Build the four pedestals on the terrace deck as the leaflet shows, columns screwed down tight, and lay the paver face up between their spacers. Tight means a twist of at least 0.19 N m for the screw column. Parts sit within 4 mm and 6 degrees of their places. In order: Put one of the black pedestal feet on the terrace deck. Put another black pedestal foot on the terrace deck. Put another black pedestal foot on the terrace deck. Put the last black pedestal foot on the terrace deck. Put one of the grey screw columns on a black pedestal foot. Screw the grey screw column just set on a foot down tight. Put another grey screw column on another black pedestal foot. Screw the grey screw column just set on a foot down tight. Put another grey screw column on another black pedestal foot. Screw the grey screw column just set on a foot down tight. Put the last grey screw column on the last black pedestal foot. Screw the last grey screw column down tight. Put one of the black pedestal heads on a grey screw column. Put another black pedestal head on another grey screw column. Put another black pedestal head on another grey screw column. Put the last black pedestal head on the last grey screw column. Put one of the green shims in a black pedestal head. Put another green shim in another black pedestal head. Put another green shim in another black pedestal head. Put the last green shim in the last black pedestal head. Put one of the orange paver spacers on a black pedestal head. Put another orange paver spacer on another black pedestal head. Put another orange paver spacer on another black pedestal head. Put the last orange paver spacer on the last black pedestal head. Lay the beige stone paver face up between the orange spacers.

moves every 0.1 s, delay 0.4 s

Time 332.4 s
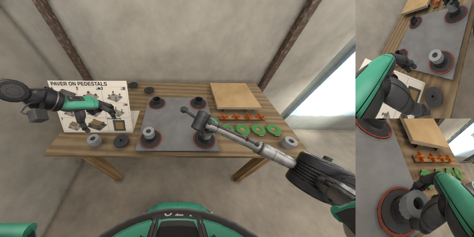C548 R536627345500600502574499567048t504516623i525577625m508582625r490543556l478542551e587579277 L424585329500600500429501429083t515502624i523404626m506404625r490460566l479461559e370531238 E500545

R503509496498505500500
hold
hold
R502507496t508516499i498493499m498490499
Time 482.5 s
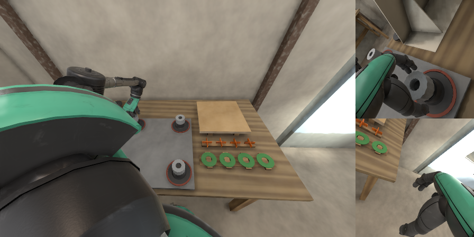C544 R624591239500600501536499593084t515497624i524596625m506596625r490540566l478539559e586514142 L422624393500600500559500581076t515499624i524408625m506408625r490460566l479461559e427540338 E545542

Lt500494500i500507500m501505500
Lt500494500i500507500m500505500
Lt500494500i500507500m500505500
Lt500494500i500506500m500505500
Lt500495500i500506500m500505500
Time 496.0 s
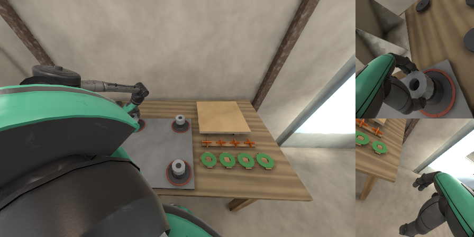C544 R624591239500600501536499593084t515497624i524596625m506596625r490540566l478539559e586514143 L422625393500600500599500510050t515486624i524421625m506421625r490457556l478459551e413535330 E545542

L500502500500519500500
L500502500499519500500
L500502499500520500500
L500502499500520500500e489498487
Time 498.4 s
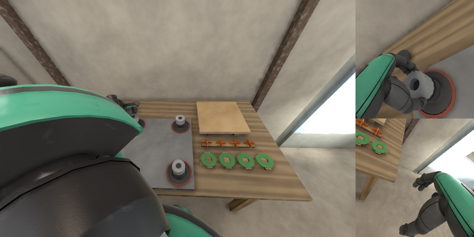C544 R624592239500600501536499593084t515497624i524596625m506596625r490540566l478539559e586515143 L422626393500600500506500400049t515486624i524421625m506421625r490457556l478459551e395525308 E545542

L501501500t500491499i499505499m500505499
Lt500501500i500499500m500499500
Lt500501500i500499500m500499500
L501500499t500501500i500498500m500498500
Lt500502500i500498500m500498500
L500499499t500506500i500495500m501495500r500501501l500501501
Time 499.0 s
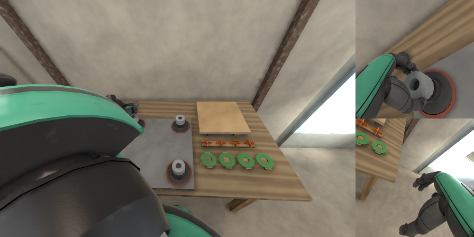C544 R624592239500600501536499593084t515497624i524596625m506596625r490540566l478539559e586515143 L422626393500600500503501400051t515486624i524420625m506420625r490457556l478459551e395525308 E545542

L500498500t500510500i500490500m501489500r500501502l500501504
Lt500510500i500490500m500488500r500502506l500501503
Li499495500m500494500r500501504l501501506
Lt500502500r500501507
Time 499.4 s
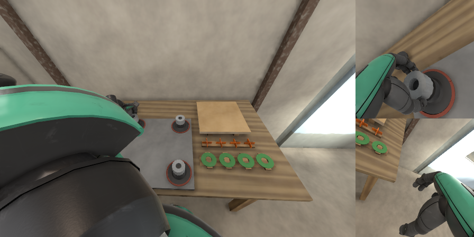C544 R624591239500600501536499593084t515497624i524596625m506596625r490540566l478539559e586515143 L423626392500600500503500400056t515489624i524417625m506417625r490457556l478459551e395525308 E545542

Lm500502500l501501504
Lr500501503l500500502
L500500500499496500500m500501500r500500501l500500501
L500501500499492500500r500500501
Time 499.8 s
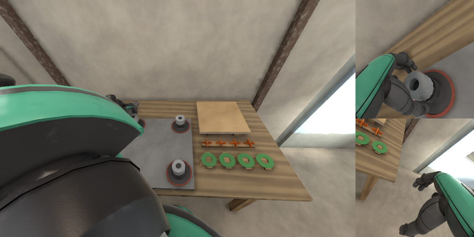C544 R624591239500600501536499593084t515497624i524596625m506596625r490540566l478539559e586515143 L423625393500600500503500400077t515499624i524408625m506406625r490459561l479460557e395525307 E545542

L501500500500485500500e499509499
L500500500501479500500
L500500500500474500500
L500500500500471500500
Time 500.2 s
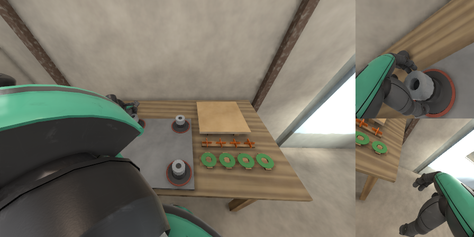C544 R624591239500600501536499593084t515497624i524596625m506596625r490540566l478539559e586515143 L423626393500600500507500400076t514499624i523408625m506408625r490460565l479461559e395525308 E545542

L501500500500470500500
L501500501500470501500
L500500501499469501500
L500500500499469500500
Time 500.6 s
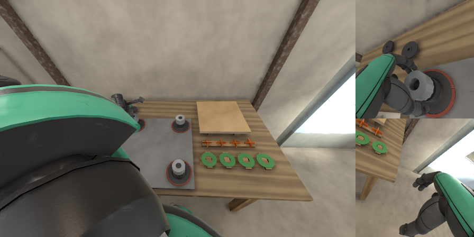C544 R624591239500600501536499593084t515497624i524596625m506596625r490540566l478539559e586514143 L422625393500600500538500408076t514499624i523408625m506408625r490460566l479461559e395528308 E545542

L500500500500470500500
L500500500500470500500
L501499500499469500500
L501499500499469500500
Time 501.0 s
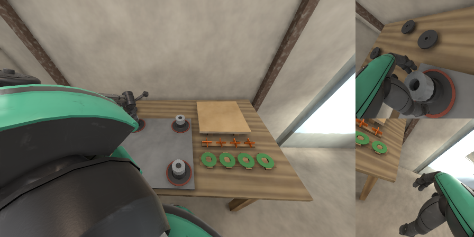C544 R624591239500600501536499593084t515497624i524596625m506596625r490540566l478539559e586514142 L422625393500600500575500434076t514499624i523408625m506408625r490460566l479461559e399530315 E545542

L500500500499470500500
L500500500500470500500
L500499500500470501500
L500499500499470501500
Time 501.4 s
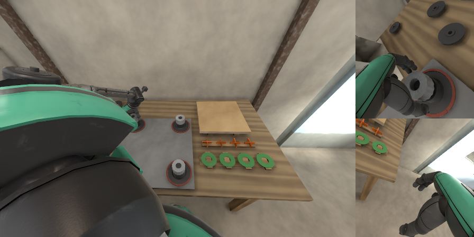C544 R624591239500600501536499593084t515497624i524596625m506596625r490540566l478539559e586514142 L422625392501600500597500474076t514499624i523408625m506408625r490460566l479461559e406533323 E545542

L500500500499470500500
L500500500500469500500
L500500500500469500500
L500500500500470500500
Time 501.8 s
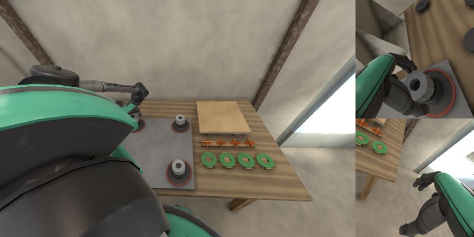C544 R624591239500600501536499593084t515497624i524596625m506596625r490540566l478539559e586514142 L422625392500600501598500519076t514499624i523408625m506408625r490460566l479461559e413535330 E545542

L500500500500473500500
L500500500500477500500
L500500500500483499500
L500500500500489500500
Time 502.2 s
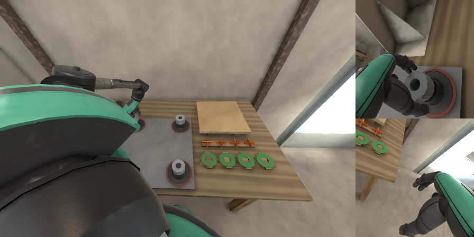C544 R624591239500600501536499593084t515497624i524596625m506596625r490540566l478539559e586514142 L422625392500600500580500560076t514499624i523408625m506408625r490460566l479461559e421538335 E545542

L499500500500495500500
L500500500
hold
hold
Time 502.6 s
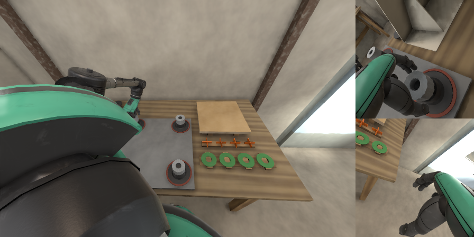C544 R624591239500600501536499593084t515497624i524596625m506596625r490540566l478539559e586514142 L422625392500600500557500582076t515499624i523408625m506408625r490460566l479461559e427540338 E545542

Lt500495500i500505500m500505500
hold
Li500505500m500505500
Lt500496500i500505500m500505500
Lt500496500i500505500m500505500
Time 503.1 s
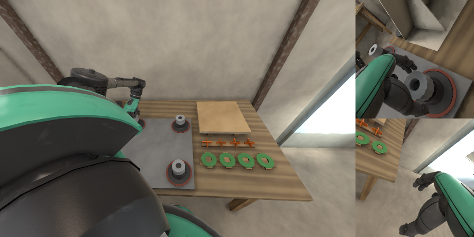C544 R624591239500600501536499593084t515497624i524596625m506596625r490540566l478539559e586514142 L422625392500600500555500583076t515499624i523408625m506408625r490460566l479461559e428541339 E545542

Lt500496500i500505500m500505500
Lt500496500i500505500m500505500
Lt500496500i500505500m500505500
Lt500496500i500501500m500505500
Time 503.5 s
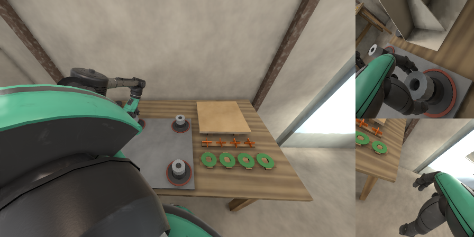C544 R624591239500600501536499593084t515497624i524596625m506596625r490540566l478539559e586514142 L422625392500600500555500583063t515493624i523415625m506415625r490460566l479461559e428541339 E545542

Lt501500500m500501500
Lt501488499i500506499m500505498r500500499l500500499
Lt502475496i499513498m500511497r500500497l500500497
Lt502466492i499517497m500516495l501500497
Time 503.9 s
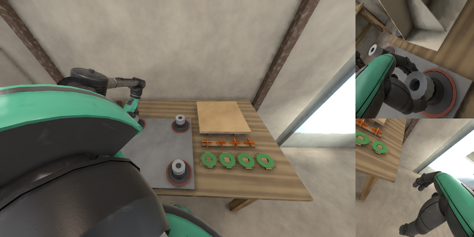C544 R624591239500600501536499593084t515497624i524596625m506596625r490540566l478539559e586514142 L422625392500600500555500583054t515489624i523420626m506420626r490460566l479461559e428541339 E545542

Lr500500497
Lt503467492i498519497m499518496r500500497l501499498
Ll500500498
Lt503467492r500500497l500500498
Lm500517495r500500497l500500498
hold
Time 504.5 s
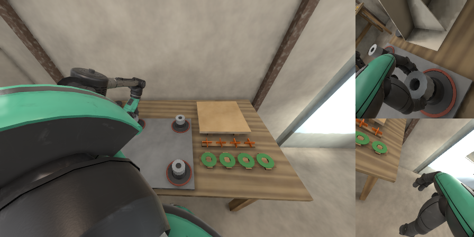C544 R624591239500600501536499593084t515497624i524596625m506596625r490540566l478539559e586514142 L422625392500600500555500583050t515486624i524421625m507421625r490460563l479461557e428541339 E545542

L500500500500501500500r500499497l500499498
L500501500500504500500
L500501500500508500500
L500502500500511500500r499499499l500499499
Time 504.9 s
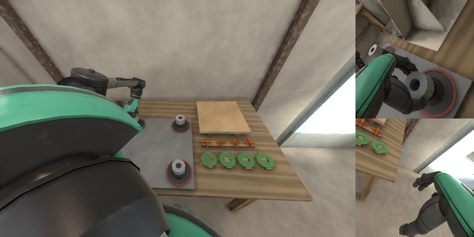C544 R624591239500600501536499593084t515497624i524596625m506596625r490540566l478539559e586514142 L422625392500600500555500583050t515487624i523422625m506422625r491460560l479460554e428541339 E545542

L500503500500514500500
L499503500500517500500
L499503501500519500500r500498499
L500503501500519500500
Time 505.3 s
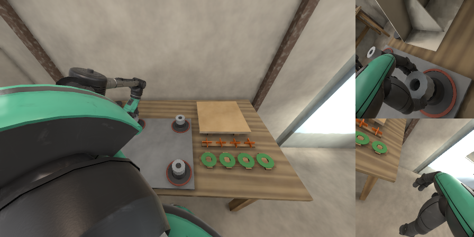C544 R624591239500600501536499593084t515497624i524596625m506596625r490540566l478539559e586514143 L422625392500600500560500580050t515487624i523422625m506423625r491459557l479459552e427541338 E545542

L500503501500519500500
L500502501500519500500
L500502501500519500500
L500503501500519500500t501466492
